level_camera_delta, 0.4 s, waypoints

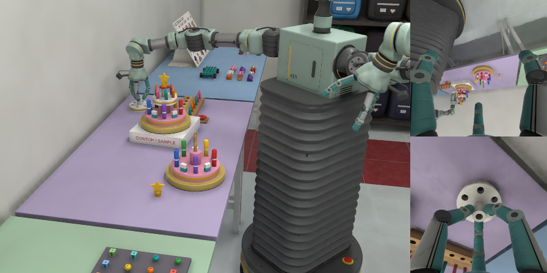R -309 772 2075, 0 100 0, 11 0 99, 22, tips 0 -17 148, 17 10 147, -17 10 148. L 414 489 1224, -37 91 21, -4 21 -98, 142, tips 0 82 147, 71 -41 147, -71 -41 147. Base. Camera 831, 0 43 90, 100 -1 0

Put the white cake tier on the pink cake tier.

R500500500500500500482t500522486i474485481m528484480 L500500500 B500500500
